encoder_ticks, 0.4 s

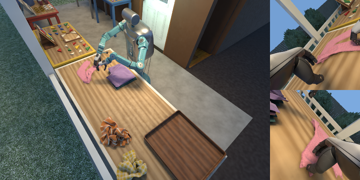R joints 73 13 -69 87 36 -72 41, 585 23 816, 1 0 -100, 89 45 1, 42, tips 15 18 125, 21 76 126, 4 75 125. L joints 67 55 -46 110 50 -68 33, 604 263 932, 19 -5 -98, -96 21 -20, 46, tips 15 -16 124, 21 -77 125, 4 -77 125. Torso joints 214. Base. Camera 820 1421 1970, -31 -56 -77, -90 44 4
2878,2191,1260,3036,2460,1233,2517,42,15,18,125,21,76,126,4,75,125,2807,2672,1529,3298,2618,1277,2426,46,15,-16,124,21,-77,125,4,-77,125,214,0,0,2048

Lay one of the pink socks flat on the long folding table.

2877,2190,1259,3029,2463,1235,2513,26,15,26,124,21,66,125,4,67,125,2808,2672,1529,3298,2618,1277,2425,46,15,-17,124,21,-77,125,4,-78,125,214,0,0,2048
